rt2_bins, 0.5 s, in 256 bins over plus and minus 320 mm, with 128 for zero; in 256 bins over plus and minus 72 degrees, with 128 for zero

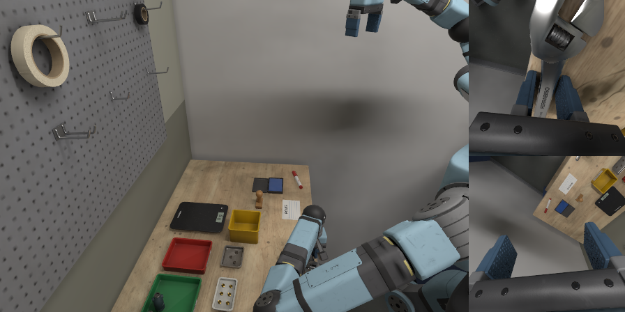R 511 5 726, 0 0 -100, 0 100 0, 94. L 408 267 13, 0 0 -100, 62 78 0, 29. Camera -75 914 892, 70 -49 -51, -59 -81 -4

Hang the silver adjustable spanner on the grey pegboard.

0 128 128 132 128 128 128 0 128 128 132 128 128 128 254
